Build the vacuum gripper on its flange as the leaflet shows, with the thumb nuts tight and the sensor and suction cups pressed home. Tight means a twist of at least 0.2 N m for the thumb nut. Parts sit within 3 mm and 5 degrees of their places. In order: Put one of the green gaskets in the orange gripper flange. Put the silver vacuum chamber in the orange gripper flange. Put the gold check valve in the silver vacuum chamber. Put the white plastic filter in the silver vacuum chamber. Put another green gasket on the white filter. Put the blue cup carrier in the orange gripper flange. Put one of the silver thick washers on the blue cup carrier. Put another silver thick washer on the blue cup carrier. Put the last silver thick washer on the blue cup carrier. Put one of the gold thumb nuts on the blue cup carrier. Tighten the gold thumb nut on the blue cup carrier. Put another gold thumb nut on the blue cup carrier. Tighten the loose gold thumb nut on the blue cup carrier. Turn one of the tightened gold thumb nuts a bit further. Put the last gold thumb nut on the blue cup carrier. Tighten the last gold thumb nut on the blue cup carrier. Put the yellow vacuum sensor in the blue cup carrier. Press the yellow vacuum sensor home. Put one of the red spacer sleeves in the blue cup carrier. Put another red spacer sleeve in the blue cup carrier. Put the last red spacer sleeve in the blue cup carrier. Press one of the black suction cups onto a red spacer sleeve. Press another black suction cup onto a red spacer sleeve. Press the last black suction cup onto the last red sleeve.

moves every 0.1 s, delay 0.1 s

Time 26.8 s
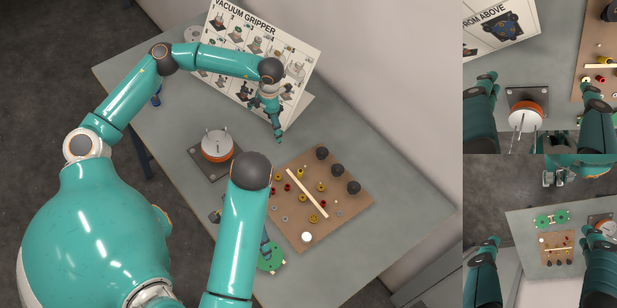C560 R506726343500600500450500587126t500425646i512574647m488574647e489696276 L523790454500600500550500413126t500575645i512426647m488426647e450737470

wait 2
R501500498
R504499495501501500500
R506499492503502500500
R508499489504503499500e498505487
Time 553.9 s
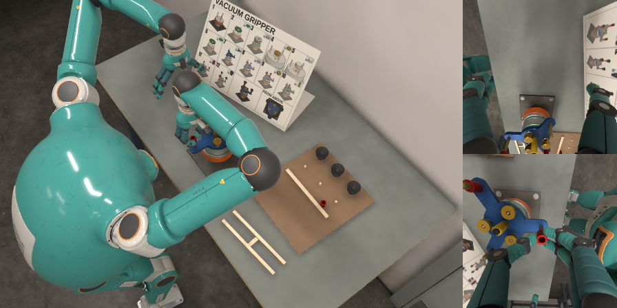C560 R470776431499600500426500433008t500487646i512513646m488513647e512713369 L456781486499600500582501557126t500584640i512417641m488417641e393726526

R500503500
R500504500
R500504500
R500505500
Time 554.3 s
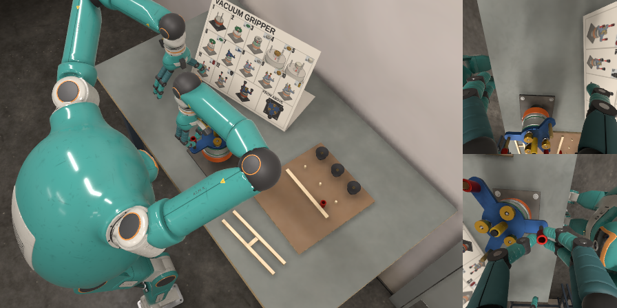C560 R470778431499600500426500433008t500487646i512513646m488513647e512713369 L456781486499600500582501557126t500584640i512417641m488417641e393726526

R500507500
R500509500
R500509500
R500508500e500499501
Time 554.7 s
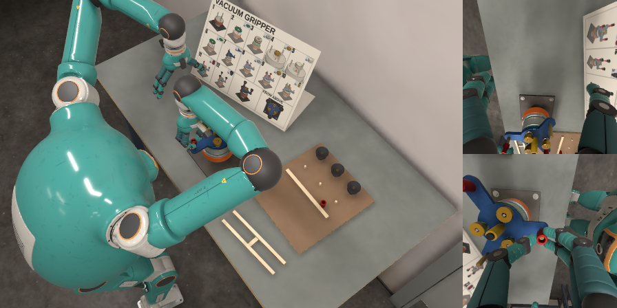C560 R470781431499600500426500433008t500487646i512513646m488513647e513715370 L456781486499600500582501557126t500584640i512417641m488417641e393726526

R500507500i500496499
R499506499t500504498
R499507499t500503499i500496499
R500506499
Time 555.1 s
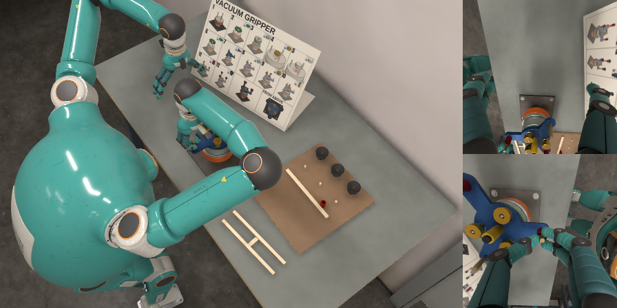C560 R470783431499600501426500433001t500492644i512510646m488509645e513715370 L456781486499600499582501557126t500584640i512417641m488417641e393725526

hold
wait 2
R498502499
R498500499t500498500i500503500m500502500
R498498498t500491502i500508501m500508501
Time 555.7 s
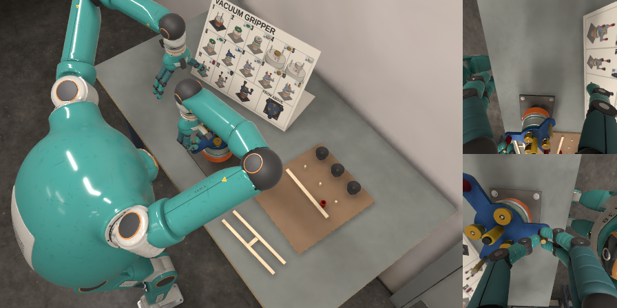C560 R470784432499600501426500433000t500492644i512509645m488509645e513715370 L456781486499600500582501557126t500584640i512417641m488417641e393726526

R498495498t500486502i500512501m500512501
R499489499
R502484500
R509480496500498500500i500503500
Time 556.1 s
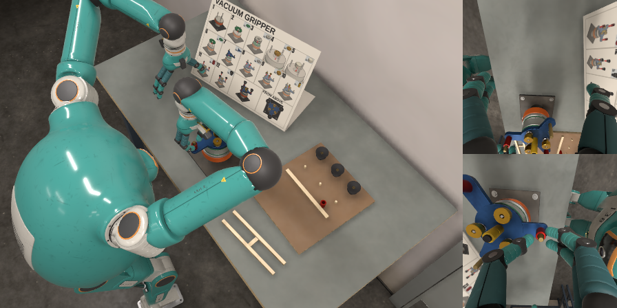C560 R469781431499600500426500433021t500480645i512518646m488519646e513714370 L456781486499600500582501557126t500584640i512417641m488417641e393725526

R517478490500496500500
R527486485500494499500
R533496481500493500500
R536501479500493500500
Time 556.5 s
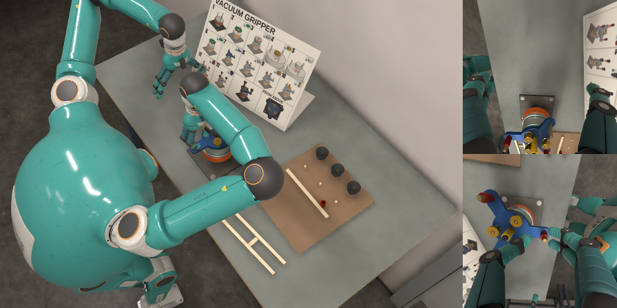C560 R477773427500600501430500429026t500478645i512521646m488521646e514713362 L456781486499600500582501557126t500584640i512417641m488417641e393725526

R537502479500492500500
R537503480499492500500
R537505482499493499500
R538508486500493499500
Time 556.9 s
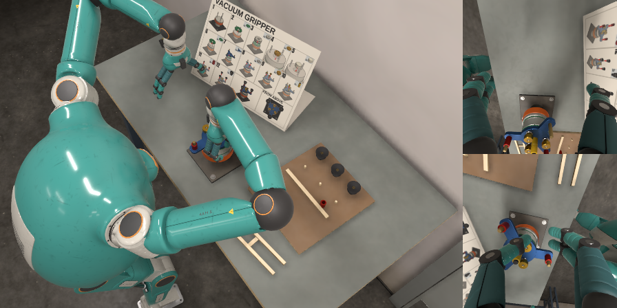C560 R492774418499600501438500421026t500478645i512521646m488521646e518719347 L456781486499600500582501557126t500584640i512417641m488417641e393725526

R539511489500493500500e503511480
R540513491500493500500
R539513491500493499500
R539513490500493499500
